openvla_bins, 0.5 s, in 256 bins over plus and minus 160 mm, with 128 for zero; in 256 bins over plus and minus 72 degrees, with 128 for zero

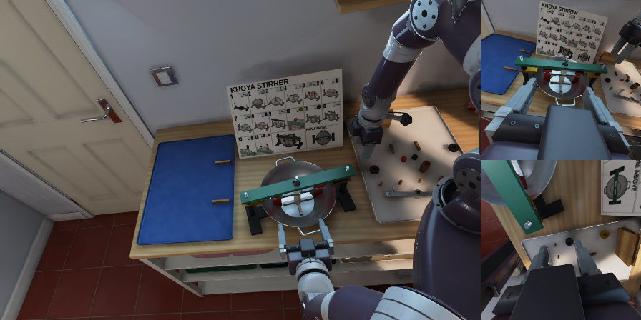R 385 -38 880, 17 58 80, 1 -81 59, 53. L 158 176 725, 2 -51 86, 98 -15 -11, 94. Base. Camera 937, -18 -57 -80

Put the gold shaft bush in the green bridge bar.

158 99 182 133 144 150 123 128 128 128 128 128 128 255 128 128 128
